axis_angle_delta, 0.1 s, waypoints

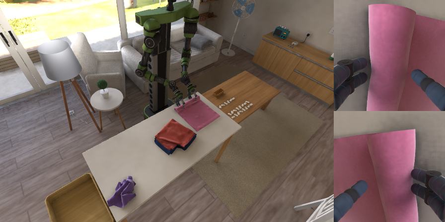R 420 -132 820, 46 -2 -89, -89 3 -46, 60, tips 0 -39 146, 12 38 147, -12 38 147. L 414 48 817, 47 0 -88, 88 0 47, 60, tips 0 39 145, 12 -38 147, -12 -38 147. Base. Camera 1259 -1083 2140, -49 45 -75, 63 78 5

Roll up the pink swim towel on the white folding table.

right position: 0.0 0.0 -0.3; rotation: 0.22 -0.90 0.38 0.4; thumb: 0.0 -0.1 0.0; index: 0.0 0.0 0.0; middle: 0.0 0.0 0.0
left position: 0.0 0.1 0.0; rotation: 0.22 0.97 0.13 0.6; gripper: 6.0; thumb: 0.0 0.0 0.0; index: 0.0 0.1 0.0; middle: 0.0 0.1 0.0
base: 0.0 0.0 0.0
